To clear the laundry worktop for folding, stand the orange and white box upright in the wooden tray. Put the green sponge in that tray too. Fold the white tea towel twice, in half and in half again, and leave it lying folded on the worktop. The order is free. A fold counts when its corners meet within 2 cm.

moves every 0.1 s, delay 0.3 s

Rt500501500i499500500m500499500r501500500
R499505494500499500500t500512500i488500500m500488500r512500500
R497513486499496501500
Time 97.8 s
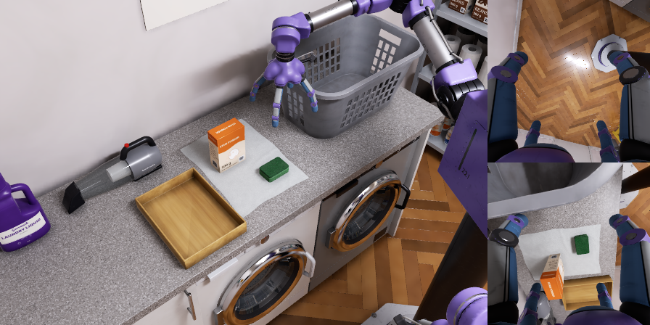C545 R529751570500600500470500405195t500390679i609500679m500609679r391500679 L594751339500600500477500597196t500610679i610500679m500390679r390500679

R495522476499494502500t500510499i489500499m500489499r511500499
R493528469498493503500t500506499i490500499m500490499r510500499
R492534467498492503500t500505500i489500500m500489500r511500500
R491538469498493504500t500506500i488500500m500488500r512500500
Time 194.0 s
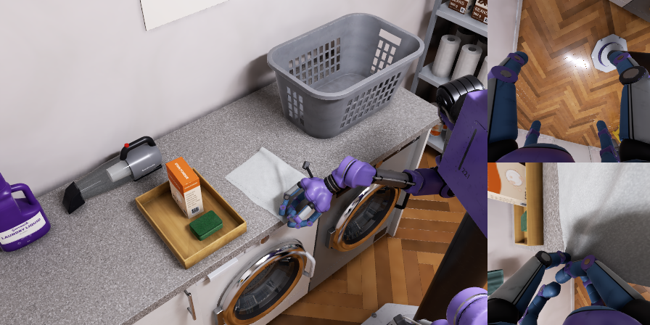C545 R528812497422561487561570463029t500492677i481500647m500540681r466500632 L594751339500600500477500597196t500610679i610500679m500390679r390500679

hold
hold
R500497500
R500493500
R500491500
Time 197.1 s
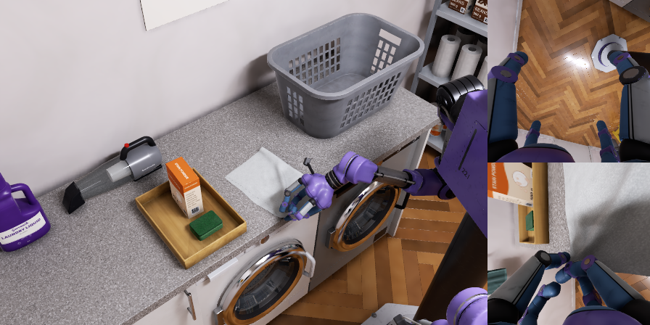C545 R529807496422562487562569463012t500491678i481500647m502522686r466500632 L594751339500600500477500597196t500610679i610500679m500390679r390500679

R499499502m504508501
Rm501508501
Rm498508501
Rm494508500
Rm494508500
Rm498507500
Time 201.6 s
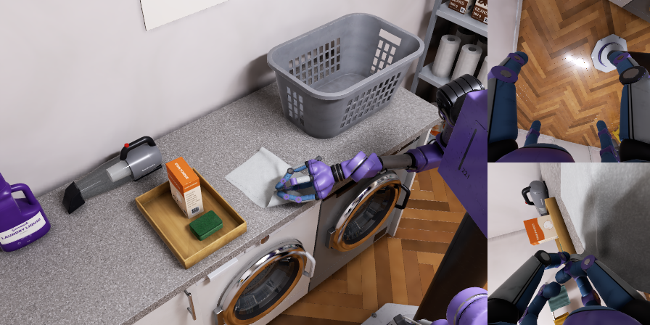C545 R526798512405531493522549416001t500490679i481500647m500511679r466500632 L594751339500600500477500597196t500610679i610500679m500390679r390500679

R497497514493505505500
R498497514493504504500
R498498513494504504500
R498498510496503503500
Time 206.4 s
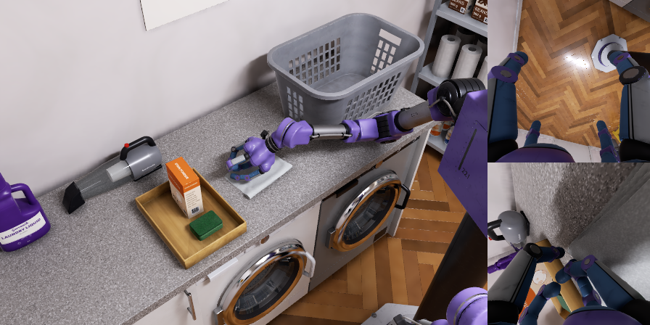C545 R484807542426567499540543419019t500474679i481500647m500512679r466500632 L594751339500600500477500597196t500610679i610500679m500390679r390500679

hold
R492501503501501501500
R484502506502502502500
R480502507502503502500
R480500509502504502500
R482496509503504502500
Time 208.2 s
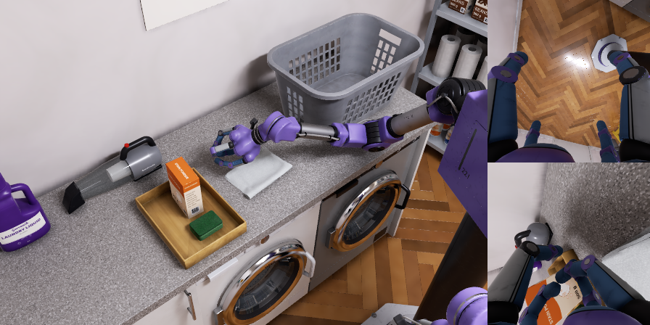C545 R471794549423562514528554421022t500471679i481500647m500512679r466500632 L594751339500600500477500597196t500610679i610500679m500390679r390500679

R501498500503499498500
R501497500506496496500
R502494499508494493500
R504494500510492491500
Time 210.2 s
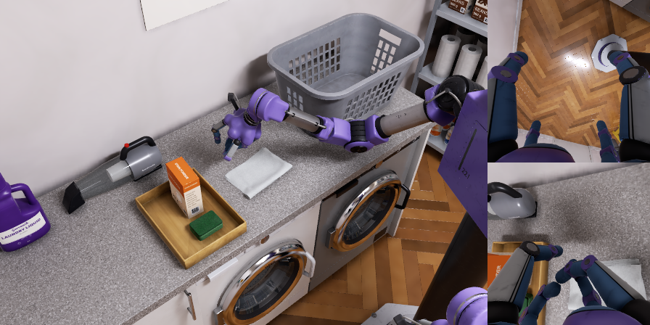C545 R479782552451584524584553490022t500471679i481500647m500512679r466500632 L594751339500600500477500597196t500610679i610500679m500390679r390500679

R501498501502497497500
hold
hold
R502493498501500501500t500509502i514500500m500503493
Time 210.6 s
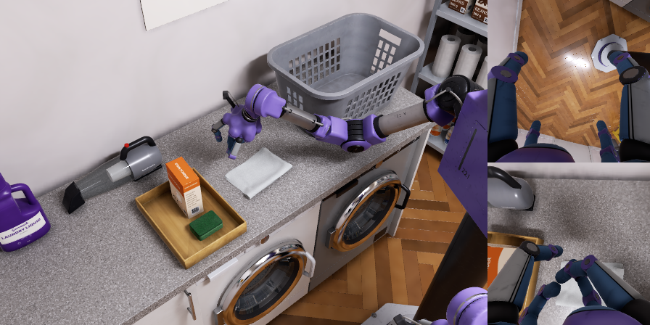C545 R481779554457586527590543504022t500471679i481500647m500512679r466500632 L594751339500600500477500597196t500610679i610500679m500390679r390500679

R503485495501500502500t500526501i541500492m500512471
R503480494500500503500t500525500i548500487m500522455
R503480494500499502500t500517498
R503480494501499502500t500508497i518500495
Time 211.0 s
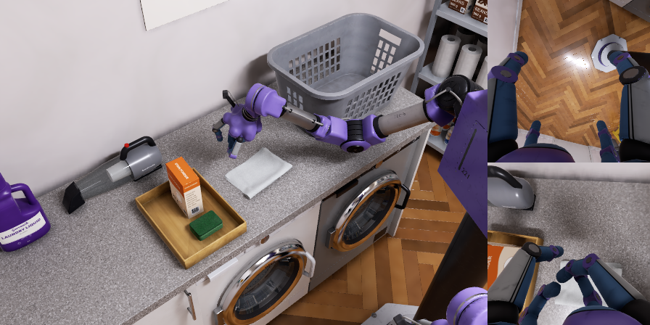C545 R481777553457586528590544505017t500475680i488500646m500512674r466500632 L594751339500600500477500597196t500610679i610500679m500390679r390500679

R503481493500499503500t500505498i506500497m500506495
R503484494500499503500t500502499i505500499
R502487497t500501500m500501500
R501493498
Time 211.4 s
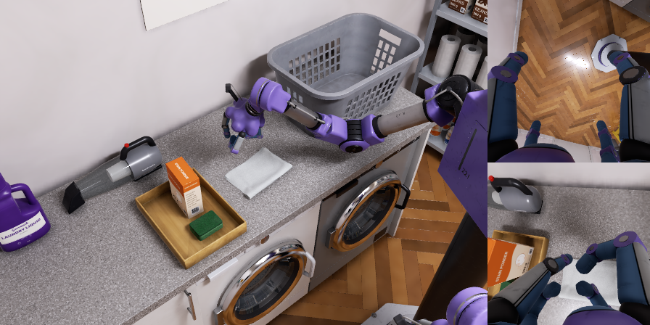C545 R483769551453584528588547507015t500498679i530500633m500533633r466500632 L594751339500600500477500597196t500610679i610500679m500390679r390500679

Ri501500500
hold
hold
Rt500499501
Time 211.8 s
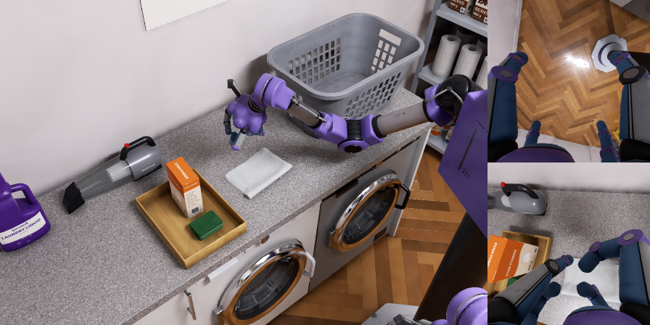C545 R483764549451583527587549507014t500500679i534500632m500534632r466500632 L594751339500600500477500597196t500610679i610500679m500390679r390500679

Rt500484507i504500513m500504513r496500513
Rt500448513i524500537m500524537r476500537
Rt500421507i555500545m500556545r445500545
Rt500414494i568500530m500568530r432500530
Rt500445489
Rt500470490i525500499m500525499r475500499
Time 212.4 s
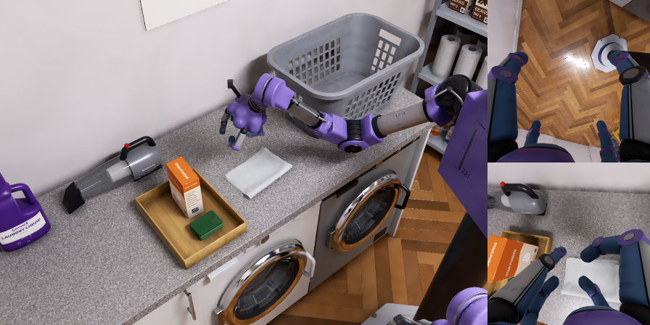C545 R483764549451583527587549507062t500465690i548500660m500547660r453500660 L594751339500600500477500597196t500610679i610500679m500390679r390500679

hold
hold
Rt500497499
Rt500499500
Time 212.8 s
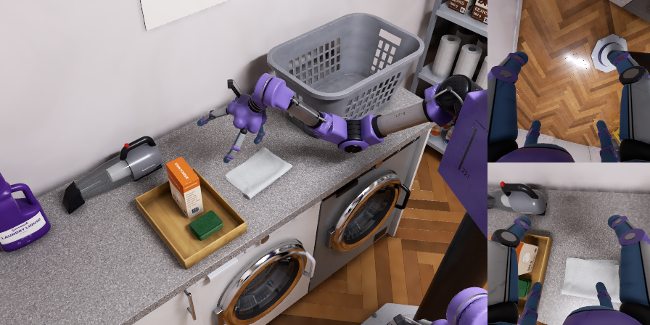C545 R483764549451583527587549507195t500393680i609500679m500609679r392500679 L594751339500600500477500597196t500610679i610500679m500390679r390500679

hold
Rt500501500
hold
hold
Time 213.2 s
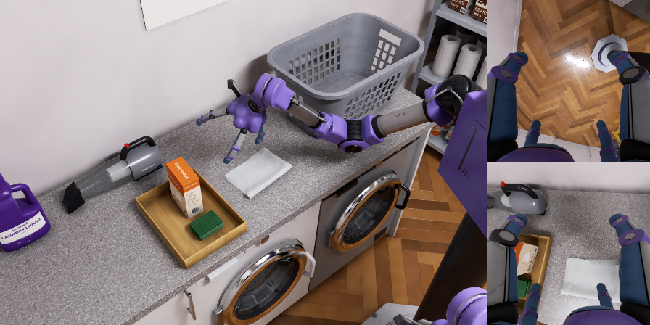C545 R483764549451583527587549507195t500389679i610500679m500610679r390500679 L594751339500600500477500597196t500610679i610500679m500390679r390500679

hold
hold
hold
hold
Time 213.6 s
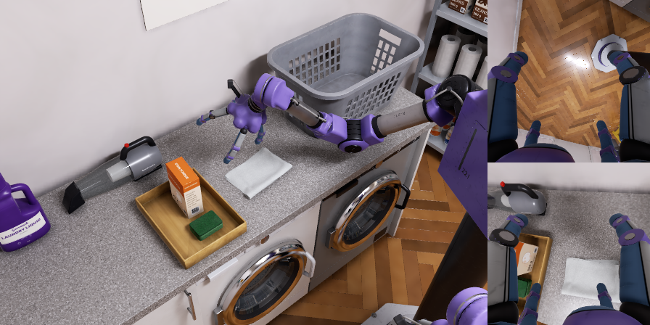C545 R483764549451583527587549507195t500390679i610500679m500610679r390500679 L594751339500600500477500597196t500610679i610500679m500390679r390500679

hold
hold
hold
hold
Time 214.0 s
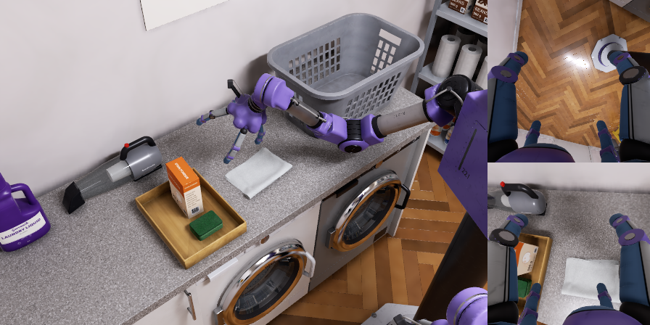C545 R483764549451583527587549507195t500390679i610500679m500610679r390500679 L594751339500600500477500597196t500610679i610500679m500390679r390500679

done
